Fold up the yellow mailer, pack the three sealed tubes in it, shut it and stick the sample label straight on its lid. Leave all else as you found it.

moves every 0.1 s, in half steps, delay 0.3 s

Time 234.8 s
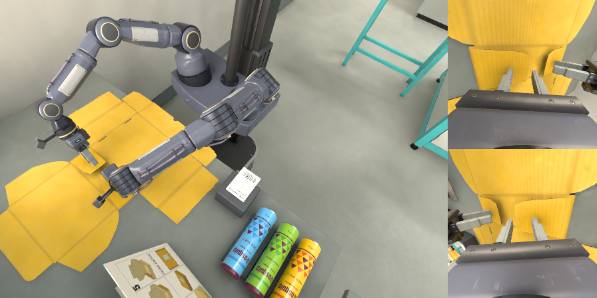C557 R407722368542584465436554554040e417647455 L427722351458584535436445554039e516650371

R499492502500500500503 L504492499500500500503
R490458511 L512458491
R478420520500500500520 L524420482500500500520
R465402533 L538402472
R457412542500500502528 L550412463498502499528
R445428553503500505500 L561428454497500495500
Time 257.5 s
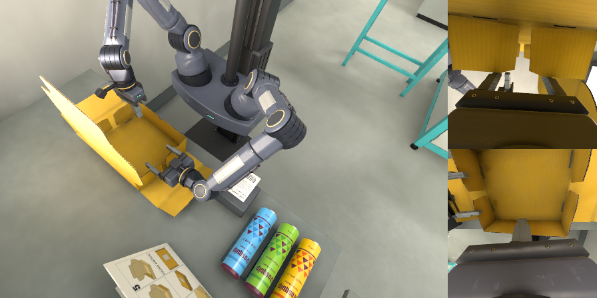C557 R444695406518597485425524562000e435608486 L465706371424520562436500423087e561642361

R405504557494500491500
R405504557494500493500
R403508557495500495500
R405512559e470524522
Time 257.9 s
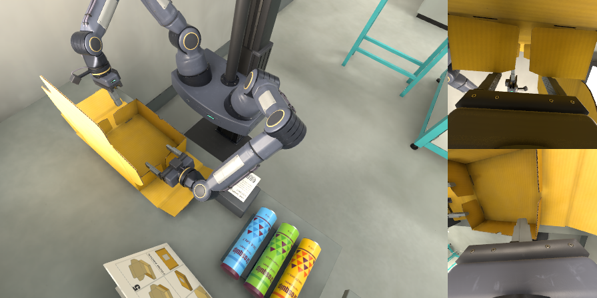C557 R424695418526594479428533561000e432609498 L465706371424520562436500423087e561642361

R405518559
R403524559503500503500
R408536554511500512500 L503508503
R412550553517500520500
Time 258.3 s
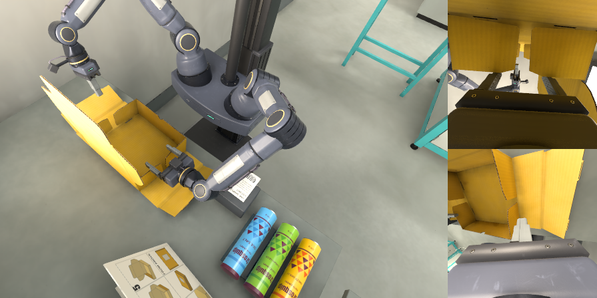C557 R403697430529593476429537559000e427612504 L465706371424520562436500423087e561642361

R426564543521500526500
R439580536521500528500
R469592516513500519500
R494596500
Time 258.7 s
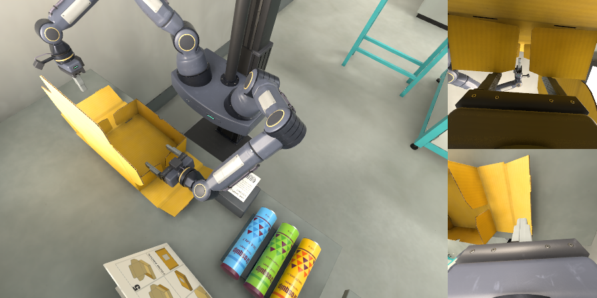C557 R384706441520597484426525562000e422617504 L465706371424520562436500423087e561642361

R507564494
R506524499500500500500
hold
hold
